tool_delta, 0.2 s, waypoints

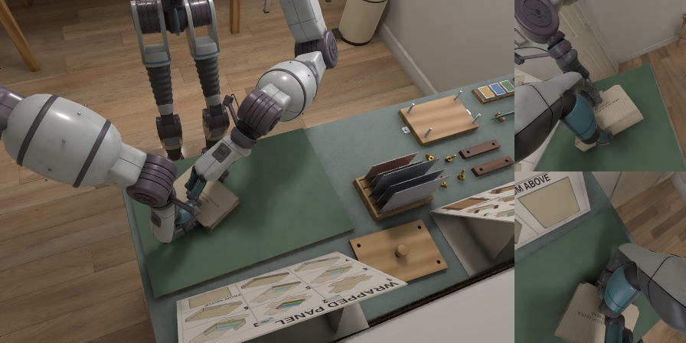R -91 906 374, 49 75 44, -53 66 -54, 0, tips 30 54 100, 26 61 154, 9 55 93. L -57 882 458, -11 99 -12, 68 16 71, 72, tips 23 -13 154, 30 -103 155, 6 -107 154. Base. Camera 940, 7 86 50, 100 -8 0

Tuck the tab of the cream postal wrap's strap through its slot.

R499498503500500500500t500500500i500499500m500500500 L500499506497500500499t499498499i500499500m500495500 B500500500
